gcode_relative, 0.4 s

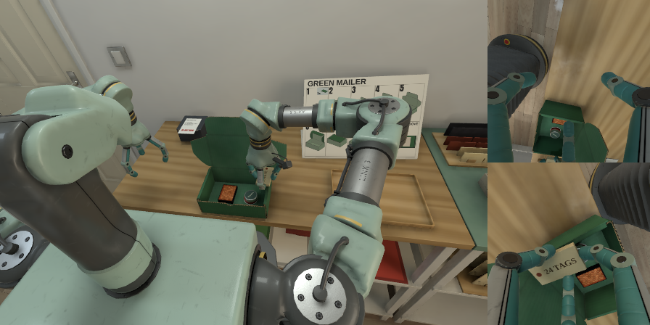R 464 -80 910, 0 -1 -100, -49 87 -1, 43, tips 0 -30 146, 21 12 145, -30 16 146. L 438 295 990, 0 0 -100, 70 71 0, 100, tips 0 58 147, 50 -29 146, -50 -29 146. Base. Camera -69 -185 1506, 70 21 -69, 19 -98 -11

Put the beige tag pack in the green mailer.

T1 G91 G1 X-3.5 Y97.4 Z-18.0 A0.0 B0.0 C0.0 S27.5
T1 M100 (thumb) 0.0 0.0 -0.9
T2 G91 G1 X0.0 Y0.3 Z-0.1 A0.0 B0.0 C0.0 S100.5
